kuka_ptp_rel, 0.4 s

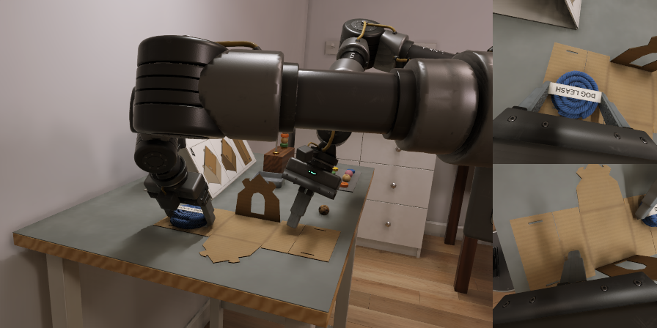R joints 105 2 -114 115 -46 -13 -82, 438 64 26, 18 38 -91, 96 15 26, 0. L joints 93 34 -105 81 -45 21 66, 635 158 22, 12 -57 -82, -98 -20 0, 87. Torso joints 617. Camera 112 774 346, 51 -82 -25, -84 -54 4

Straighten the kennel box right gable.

R: PTP_REL {A1 -1.37, A2 3.27, A3 0.77, A4 0.33, A5 2.30, A6 3.56, A7 -2.76}
R: GRIP(34.0)
L: GRIP(81.8)
